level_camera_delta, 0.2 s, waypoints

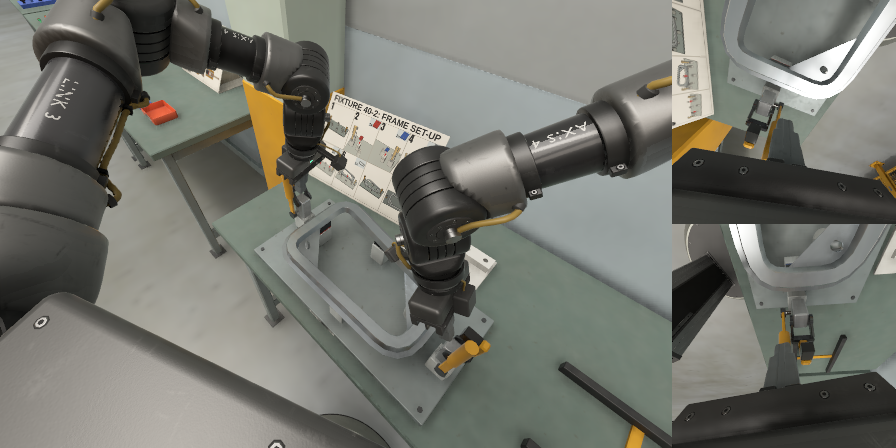R 183 479 172, 28 92 -28, 60 6 80, 0. L -86 480 521, -14 98 14, -60 3 -80, 0. Base. Head 22 50. Camera 721, 0 77 64, 100 0 0

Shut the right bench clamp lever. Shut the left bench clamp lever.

R530503470499500499500 L474501524499502500501 B500500500 E499500
